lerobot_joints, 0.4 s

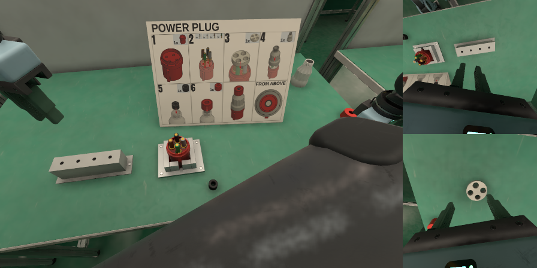R joints 73 124 -74 128 96 -59 6, 218 -549 45, 1 0 -100, 1 100 0, 75. L joints 131 28 -83 96 104 -101 28, 490 110 230, 0 0 -100, 67 74 0, 22. Torso joints 408. Camera 177 -35 453, 52 -28 -81, -48 -88 0
{"right_j1.pos": 73.0, "right_j2.pos": 124.4, "right_j3.pos": -74.2, "right_j4.pos": 127.8, "right_j5.pos": 96.0, "right_j6.pos": -58.7, "right_j7.pos": 6.1, "right_grip.pos": 68, "left_j1.pos": 130.9, "left_j2.pos": 28.1, "left_j3.pos": -83.5, "left_j4.pos": 96.1, "left_j5.pos": 104.1, "left_j6.pos": -101.4, "left_j7.pos": 28.3, "left_grip.pos": 20, "t1.pos": 407.5}

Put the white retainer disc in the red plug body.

{"right_j1.pos": 71.6, "right_j2.pos": 124.4, "right_j3.pos": -77.2, "right_j4.pos": 132.0, "right_j5.pos": 91.4, "right_j6.pos": -55.0, "right_j7.pos": 12.0, "right_grip.pos": 68, "left_j1.pos": 130.9, "left_j2.pos": 28.0, "left_j3.pos": -83.5, "left_j4.pos": 96.0, "left_j5.pos": 104.1, "left_j6.pos": -101.4, "left_j7.pos": 28.3, "left_grip.pos": 20, "t1.pos": 407.5}
